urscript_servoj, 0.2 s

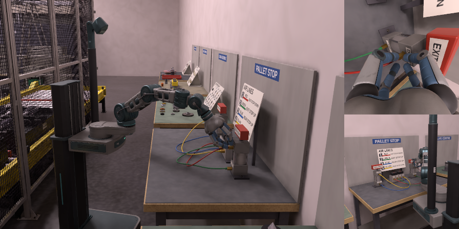R joints -4 34 50 49 -26 43 39, 845 -209 169, 63 0 -78, 55 -71 44, 23, tips 0 -22 158, 19 0 157, 0 20 157, -19 0 157. Torso joints 578. Base. Camera 891 -1669 670, -21 95 -24, 97 22 1
servoj([-0.0781, 0.5968, 0.8724, 0.8568, -0.4455, 0.7465, 0.6824])
rq_move(219)
set_thumb([0.000, -0.022, 0.158])
set_index([0.019, 0.000, 0.157])
set_middle([0.000, 0.020, 0.157])
set_ring([-0.019, 0.000, 0.157])
set_torso([0.578])
set_base([0.000, 0.000, 0.0000])

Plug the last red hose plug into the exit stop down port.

servoj([-0.0915, 0.6381, 0.8131, 0.9073, -0.4735, 0.7563, 0.6820])
rq_move(210)
set_thumb([0.000, -0.025, 0.158])
set_index([0.023, 0.000, 0.157])
set_middle([0.000, 0.023, 0.157])
set_ring([-0.023, 0.000, 0.158])
set_base([0.000, 0.000, 0.0002])
